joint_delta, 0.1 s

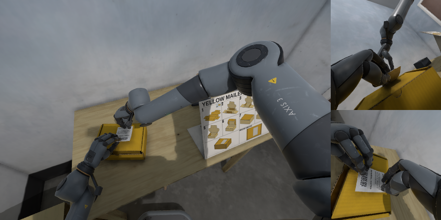R joints 98 22 -111 93 68 -23 47, 508 173 126, -3 -5 -100, 43 90 -6, 5, tips 17 36 124, 24 58 124, 6 58 125, -14 58 121. L joints -35 13 -5 107 -42 40 55, 430 204 124, 74 -46 -49, -47 18 -87, 2, tips 15 -37 123, 24 -56 124, 6 -54 123, -13 -50 121. Torso joints 698. Base. Head -2 49. Camera 128 -2 670, 66 -2 -75, -3 -100 0

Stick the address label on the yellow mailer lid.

R488485502488477497517501t500500499i500500500m500500500r500500500 L497502493491514505481500t500500499i500500500m500501500r500500500 T499 B500500500 E501500
